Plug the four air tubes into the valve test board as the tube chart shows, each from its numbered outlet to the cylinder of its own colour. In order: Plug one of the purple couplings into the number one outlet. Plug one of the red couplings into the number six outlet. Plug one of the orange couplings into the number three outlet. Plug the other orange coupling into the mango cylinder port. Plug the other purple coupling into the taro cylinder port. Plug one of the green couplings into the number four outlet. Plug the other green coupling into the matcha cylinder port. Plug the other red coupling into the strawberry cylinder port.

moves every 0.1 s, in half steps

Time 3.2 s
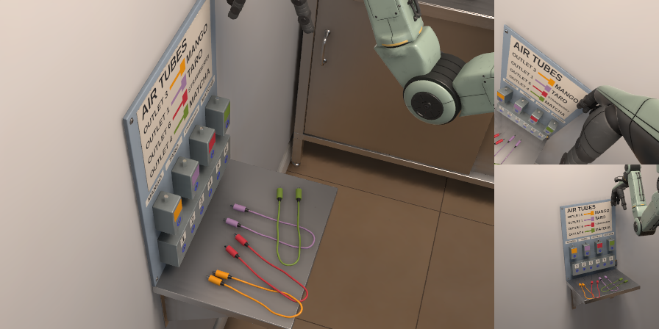C550 R514703510500600500405500532115t519487648i527625649m505626650r484626645e586715478

hold
R500504500
R500516500e500516500
R500532500e500532500
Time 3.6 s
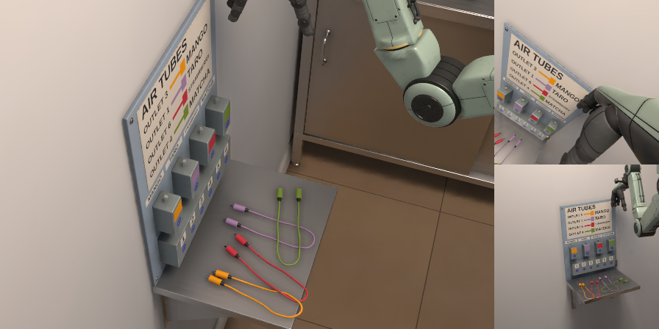C550 R514705510500600500405500532115t519487648i527625649m505626650r484626645e586716478

R500546500e502544499
R500550500e504546498
R500544500e502544499
R500540500e500540500
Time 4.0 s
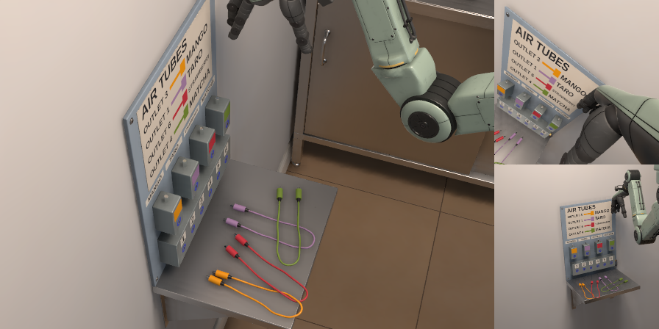C550 R514716510500600500405500532115t519487648i527625649m505626650r484626645e587726477

R500538500e500538500
R500538500e500538500
R500538500e500538500
R500538500e500538500
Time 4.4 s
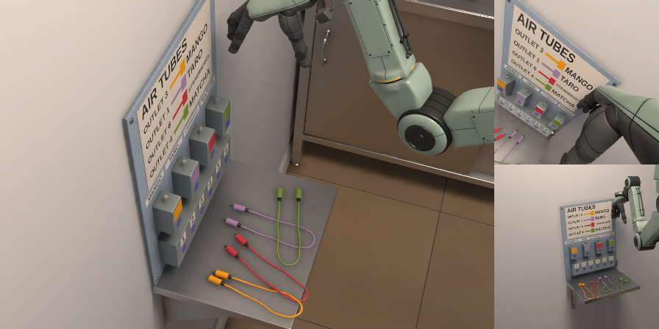C550 R514724510500600500405500532115t519487648i527625649m505626650r484626645e587734477

R500530500e496534502
R500518500e493524504
hold
hold
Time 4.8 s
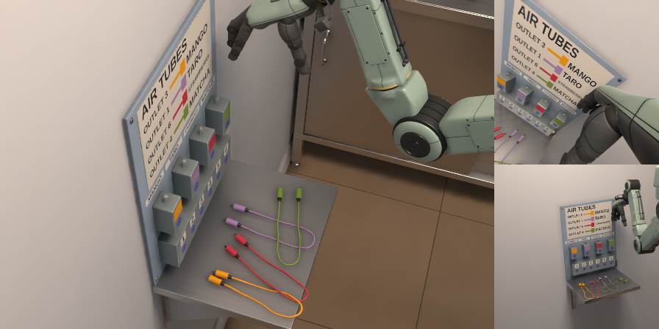C550 R513728510500600500405500532115t519487648i527625649m505626650r484626645e586740478

hold
hold
hold
Rm500499500
Ri497500500m500482500r500490501
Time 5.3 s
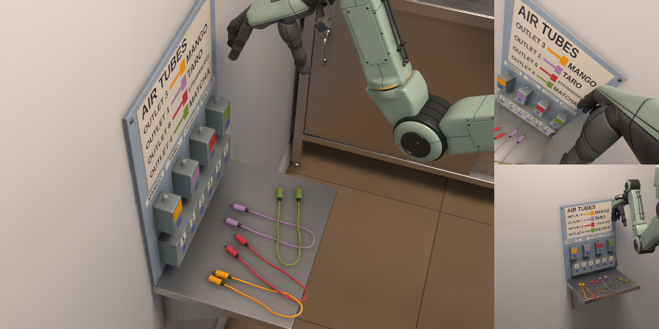C550 R514728510500600500405500532115t519487648i527625649m505626650r484626645e586740478

Ri495500500m500452485r500456495
Ri493500499m502436458r502427464
Rm503449444r503438441
Rm503476457r503470447
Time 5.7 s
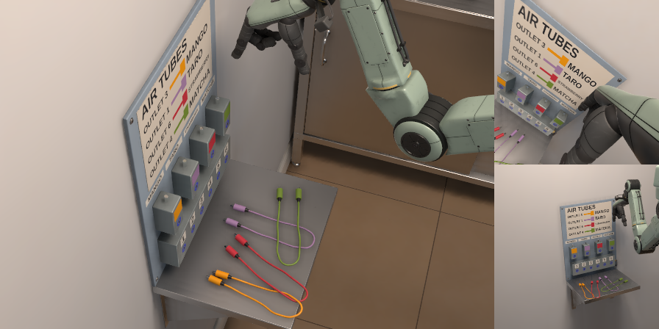C550 R514728510500600500405500532082t519487647i520621650m507555601r486549599e586740478

Rm501494480r501494472
Rm500499494r500500489
Rr500500494
R501500497501506502500t500503501i500497500
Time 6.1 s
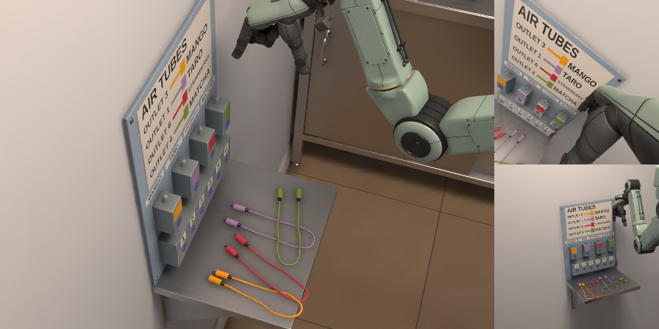C550 R514728510500600500406500533080t520487647i520621650m508552590r486548581e586740478

R501502497500514504500t500507501i500494500
R499508494500526509500t500510501i500492500
R497518490499538512500t500510500i500494499
R496532484500542513500t500510500i500493499
